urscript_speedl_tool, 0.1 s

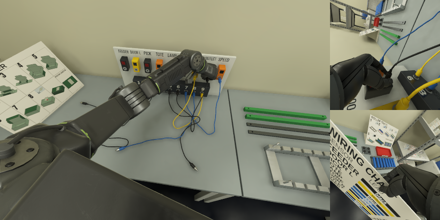R 758 259 -139, -16 98 -10, 80 19 56, 0, tips 13 34 104, 18 43 105, 3 43 104, -10 42 102, -23 41 92. L 212 504 552, 12 85 52, -98 0 22, 6, tips 15 -26 104, 13 -53 105, 6 -38 52, -8 -36 47, -18 -35 43. Base. Head 23 54. Camera 1532, 0 81 58, 100 0 0

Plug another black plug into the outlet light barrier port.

speedl(in_tool([0.000, 0.000, 0.000, 0.00, 0.00, 0.00]), a=5) # right
rq_move(255) # right
set_thumb([0.000, 0.000, 0.000]) # right
set_index([0.000, 0.000, 0.000]) # right
set_middle([0.000, 0.000, 0.000]) # right
set_ring([0.000, 0.000, 0.000]) # right
set_little([0.000, 0.000, 0.000]) # right
speedl(in_tool([-0.006, 0.004, 0.006, 0.00, 0.00, 0.00]), a=5) # left
rq_move(209) # left
set_thumb([-0.001, 0.015, 0.009]) # left
set_index([0.008, 0.012, 0.001]) # left
set_middle([0.000, 0.000, 0.000]) # left
set_ring([0.000, 0.010, 0.010]) # left
set_little([0.000, -0.010, 0.000]) # left
set_base([0.000, 0.000, 0.00])
set_head([0.00, 0.00])
